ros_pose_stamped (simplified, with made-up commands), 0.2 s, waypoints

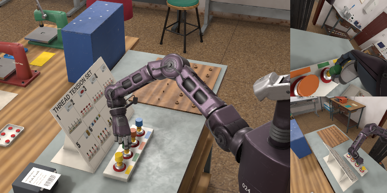R 266 -514 84, 0 0 -100, 32 95 0, 25, tips 13 19 105, 20 58 106, 5 57 105, -8 34 55, -18 33 49. Base. Camera 860 538 1127, -45 -69 -57, -83 56 -2
pose: {position: {x: 0.2663, y: -0.5140, z: 0.0837}, orientation: {x: -0.162, y: -0.987, z: -0.001, w: 0.001}}
gripper: {position: 0.0255}
thumb: {thumb_x: 0.0127, thumb_y: 0.0194, thumb_z: 0.1045}
index: {index_x: 0.0199, index_y: 0.0577, index_z: 0.1056}
middle: {middle_x: 0.0054, middle_y: 0.0573, middle_z: 0.1051}
ring: {ring_x: -0.0083, ring_y: 0.0341, ring_z: 0.0550}
little: {little_x: -0.0177, little_y: 0.0334, little_z: 0.0495}
base: {forward: 0.0000, left: 0.0000, turn_left: 0.000}

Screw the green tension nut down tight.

pose: {position: {x: 0.2670, y: -0.5137, z: 0.0836}, orientation: {x: -0.455, y: -0.890, z: -0.002, w: 0.002}}
gripper: {position: 0.0074}
thumb: {thumb_x: 0.0160, thumb_y: 0.0516, thumb_z: 0.0917}
index: {index_x: 0.0179, index_y: 0.0419, index_z: 0.0997}
middle: {middle_x: 0.0043, middle_y: 0.0433, middle_z: 0.0989}
ring: {ring_x: -0.0083, ring_y: 0.0341, ring_z: 0.0520}
little: {little_x: -0.0177, little_y: 0.0333, little_z: 0.0475}
base: {forward: 0.0000, left: -0.0001, turn_left: 0.000}
